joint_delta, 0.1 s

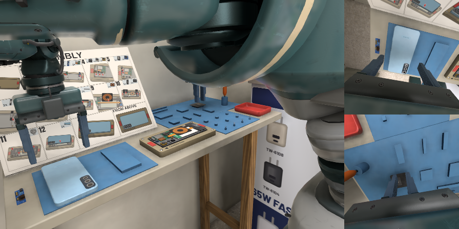R joints 74 38 -78 83 -102 91 42, 529 -215 42, 0 0 -100, -1 100 0, 22. L joints 86 79 -92 122 -94 86 43, 362 341 74, 0 0 -100, 1 -100 0, 92. Torso joints 380. Base. Camera -116 395 271, 77 -56 -31, -60 -80 -6

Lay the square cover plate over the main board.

R497498498474496491477500
